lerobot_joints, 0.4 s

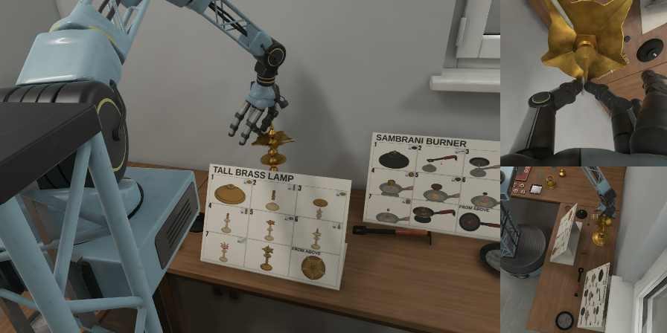R joints -14 64 -38 82 61 52 170, 868 -70 276, 13 17 -98, -79 61 0, 1, tips 0 -13 176, 30 106 170, 0 11 178, -30 106 170. Torso joints 725. Camera -279 -336 805, 83 23 -50, 22 -97 -7
{"j1.pos": -14.0, "j2.pos": 63.6, "j3.pos": -37.6, "j4.pos": 81.6, "j5.pos": 61.4, "j6.pos": 51.5, "j7.pos": 170.1, "grip.pos": 0, "thumb_x.pos": 0.0, "thumb_y.pos": -13.4, "thumb_z.pos": 175.7, "index_x.pos": 30.3, "index_y.pos": 106.0, "index_z.pos": 170.2, "middle_x.pos": 0.0, "middle_y.pos": 10.6, "middle_z.pos": 177.7, "ring_x.pos": -30.3, "ring_y.pos": 105.9, "ring_z.pos": 170.3, "t1.pos": 725.4}

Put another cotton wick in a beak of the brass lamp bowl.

{"j1.pos": -13.8, "j2.pos": 63.6, "j3.pos": -37.6, "j4.pos": 81.7, "j5.pos": 61.4, "j6.pos": 51.4, "j7.pos": 169.8, "grip.pos": 0, "thumb_x.pos": 0.0, "thumb_y.pos": -11.6, "thumb_z.pos": 174.7, "index_x.pos": 30.3, "index_y.pos": 105.7, "index_z.pos": 170.4, "middle_x.pos": 0.0, "middle_y.pos": 8.5, "middle_z.pos": 176.7, "ring_x.pos": -30.3, "ring_y.pos": 106.6, "ring_z.pos": 169.9, "t1.pos": 725.4}
